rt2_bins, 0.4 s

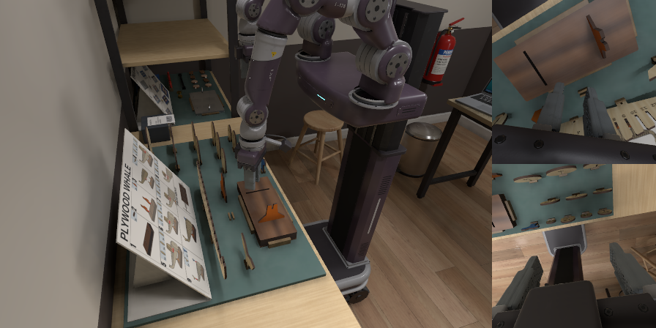R 321 -140 312, 0 0 -100, 0 -100 0, 94. L 411 203 146, 0 0 -100, 61 80 0, 28. Base. Camera 609 852 708, -21 -78 -59, -96 27 -1

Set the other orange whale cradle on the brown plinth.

0 128 128 128 128 128 128 0 144 102 128 128 129 71 178 128 128 128
